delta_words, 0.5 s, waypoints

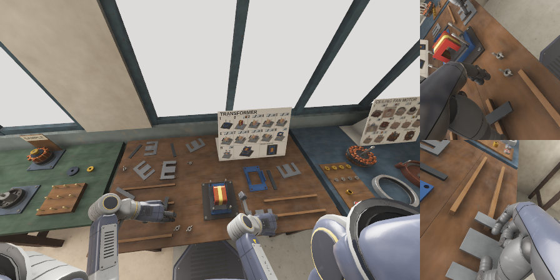R 236 719 146, 12 97 22, 99 -13 4, 21, tips 16 21 106, 17 71 107, 6 44 74, -10 40 66, -22 39 59. L -217 680 139, 0 99 12, -100 0 -2, 96, tips 15 12 123, 23 -106 124, 6 -106 125, -10 -40 66, -21 -39 60. Base. Camera 1540, 0 76 65, 100 0 0

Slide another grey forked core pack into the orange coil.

R right 1 down 4 tipaway 0 open 1t500499500i500502500m501500501r501500500l500500501 L left 1 tipaway 0 close 1t500500500i499500501m500500500r500500500l500500500 B500500500
